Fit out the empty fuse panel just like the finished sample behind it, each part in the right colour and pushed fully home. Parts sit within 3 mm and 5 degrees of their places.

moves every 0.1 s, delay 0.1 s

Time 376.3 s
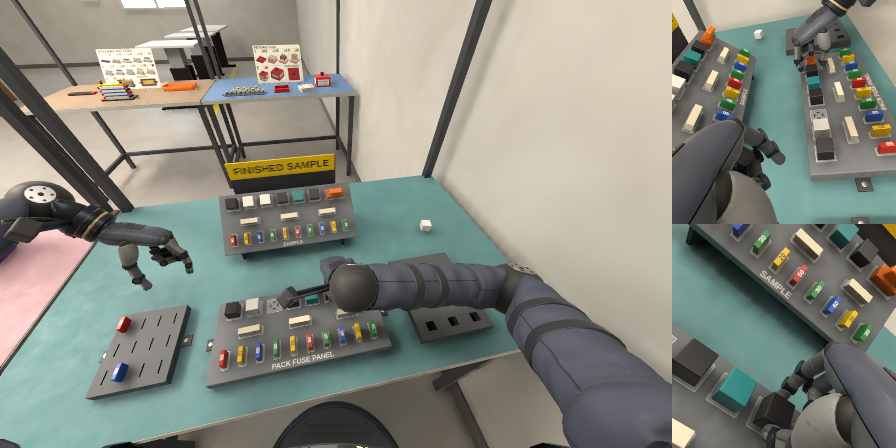C545 R498625318499600501479498598011t516529624i518565625m506545563r490543556l478542551e583594302 L413602314520591463413500452042t515492624i515414625m506456574r490460566l478461559e364557247 E500545

R500512500
R500513500
R499512500
R499512500
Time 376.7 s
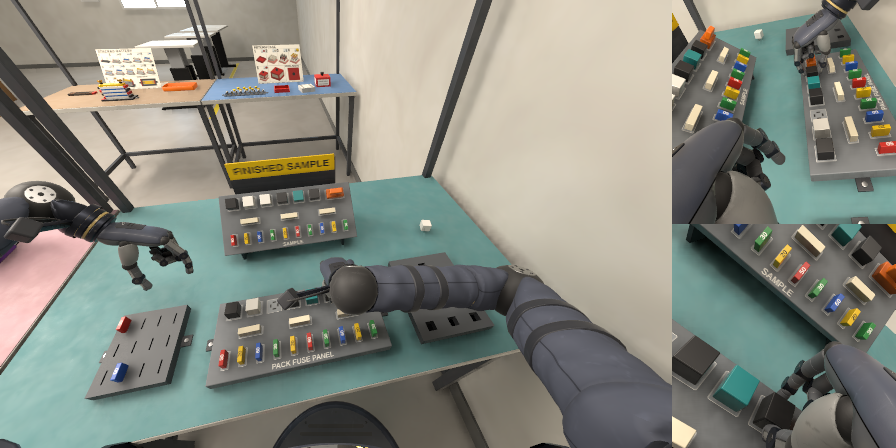C545 R498626318499600502479498598011t516529624i518565625m506545563r490543556l478542551e583595302 L413602315520591463413500452042t515492624i515414625m506456574r490460566l478461559e363557247 E500545

R499514500
R499515500
R499516500
hold
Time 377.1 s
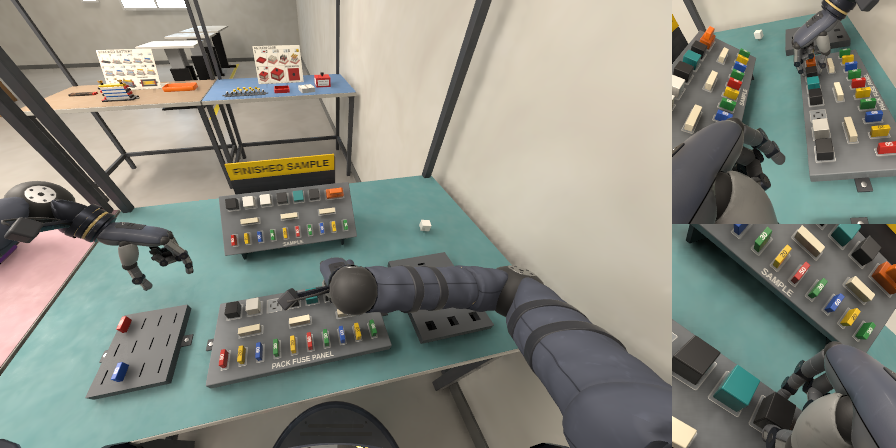C545 R498626319499600502479498598012t516529624i518565625m506545563r490543556l478542551e583595302 L413602315520591463413500452042t515492624i515414625m506456574r490460566l478461559e363557247 E500545

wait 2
R500512500
R500509500
R499506500
R499503499
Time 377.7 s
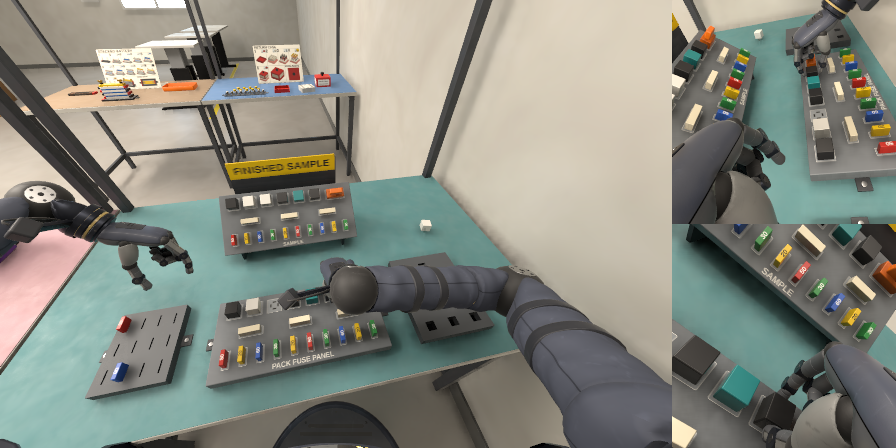C545 R498626318499600501479499598012t516528624i518565625m506545563r490543556l478542551e583595302 L413602314520591463413500452042t515492624i515414625m506456574r490460566l478461559e364557247 E500545

R500500499
R499497499
R499497499
hold
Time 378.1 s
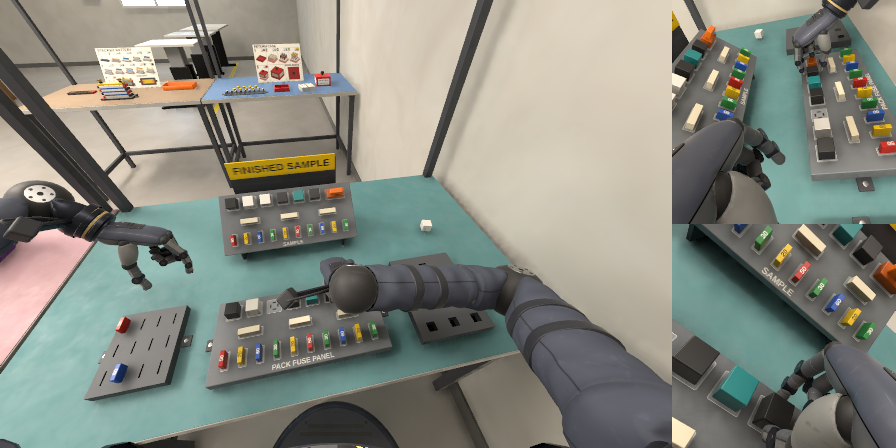C545 R499625317500600501479500598012t516528624i518565625m506545563r490543556l478542551e583595301 L413602314520591463413500452042t515492624i515414625m506456574r490460566l478461559e364557246 E500545

hold
R499499500t501516495i501484495
Rt500499500i500499500
Rt500499500i500501500
Rt500498500i500503500
Rt500497500i501503500
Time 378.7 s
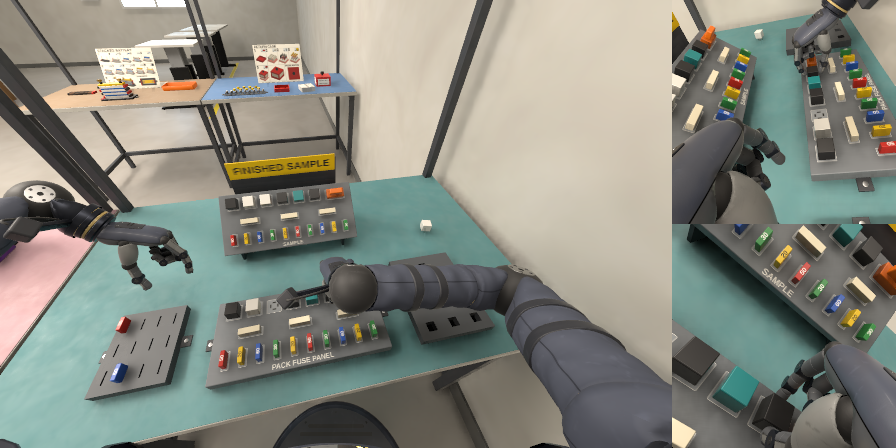C545 R498625318500600501478499598016t516526625i518567625m506545563r490543556l478542551e583595302 L413602314520591463413500452042t515492624i515414625m506456574r490460566l478461559e364557246 E500545

Rt500492500i500508500m500499503r500499502l500499501
Ri498506500m500498506r500498504l501497503
R501501500t499495500m500498508r500499503l500499503
R501500500t499499500i498501500m500499507r500499507l501498503
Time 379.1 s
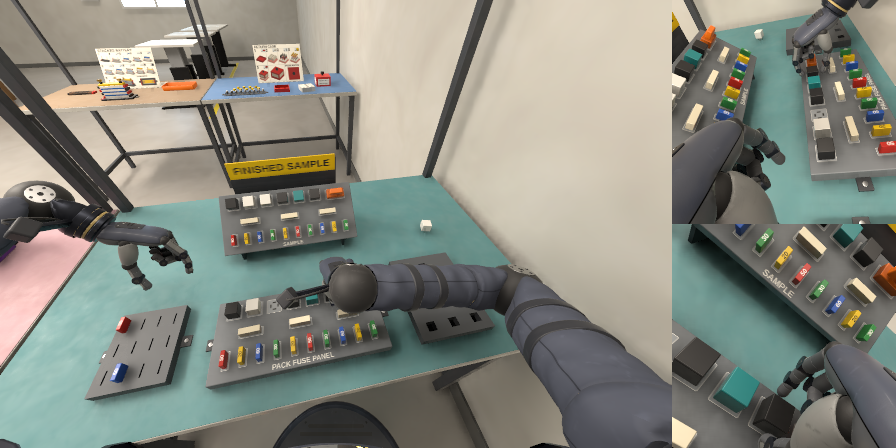C545 R498625318500600501478499598025t516519625i517574625m506543569r490541560l479540554e583595302 L413602314520591463413500452042t515492624i515414625m506456574r490460566l478461559e364557246 E500545

R500493500m500500505l500499505
R500485501r500499505e498491506
R502478508500501500500i499500500e498486509
R505474516500503500500e500484509
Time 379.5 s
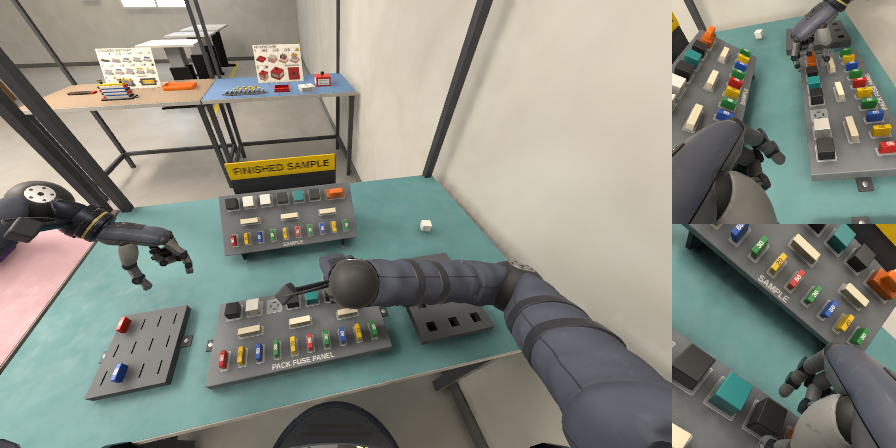C545 R499619319500600501479499598025t515519625i516574626m506543574r490540565l479539559e583591304 L413602314520591463413500452042t515492624i515414625m506456574r490460566l478461559e364557247 E500545

R510476522499504500500l500500501
R516482525499504500500
R524491524500503500500
R529498522500503500500
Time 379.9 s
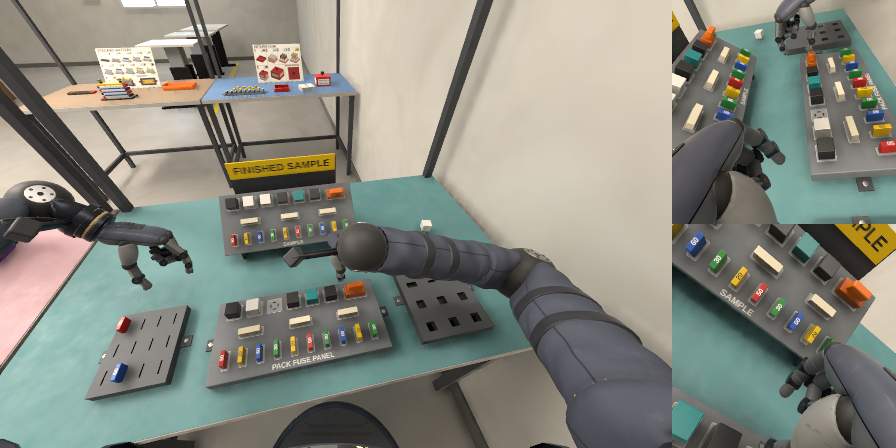C545 R505612329500600500484500599025t515519625i515574626m506543574r490540566l478539560e588586304 L413602314520591463413500452042t515492624i515414625m506456574r490460566l478461559e364557246 E500545

R532501522500503500500
R532501522500503500500
R531500522500503500500
R531500522500503500500
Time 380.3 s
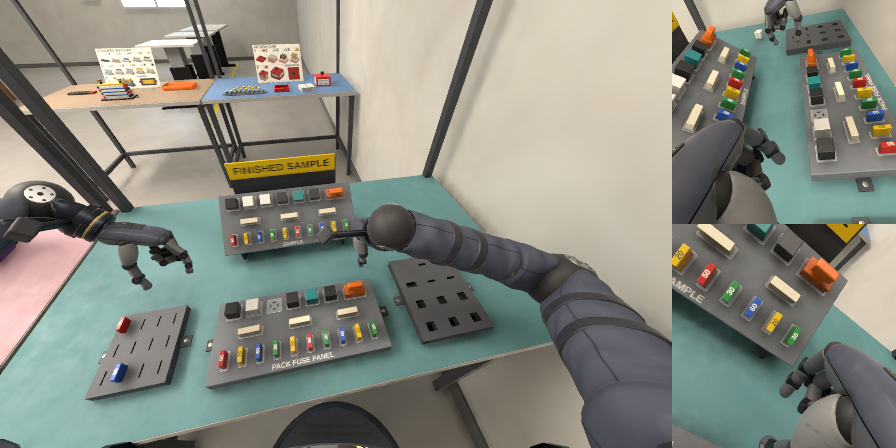C545 R519612339500600499489501599025t515519625i515574626m506543574r490540566l478539560e599584299 L413602314520591463413500452042t515492624i515414625m506456574r490460566l478461559e364557246 E500545

R531500523501502500500e522491488
R531501523501502500500e521491489
R530501522500503500500e518493489
R530501522500503500500
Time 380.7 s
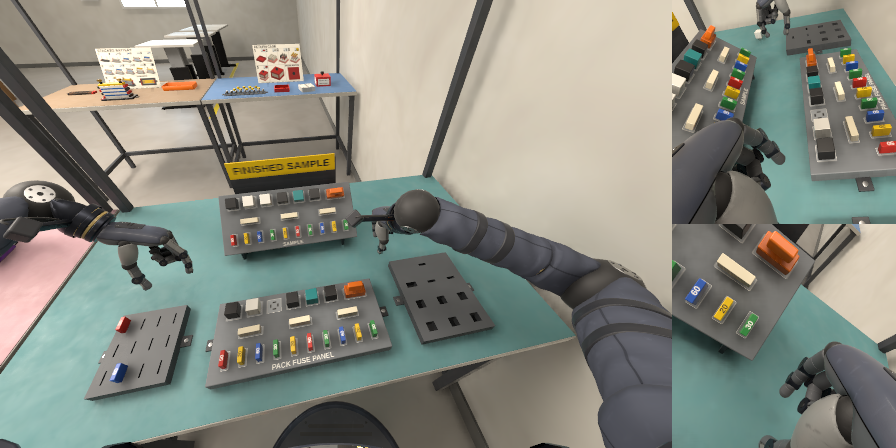C545 R532612349500600500492500600025t515519625i515574626m506543574r490540566l478539560e608581294 L413602314520591463413500452042t515492624i515414625m506456574r490460566l478461559e364557246 E500545

R530500522500503500500
R531500521500503500500
R531499522
R531500522501502500500
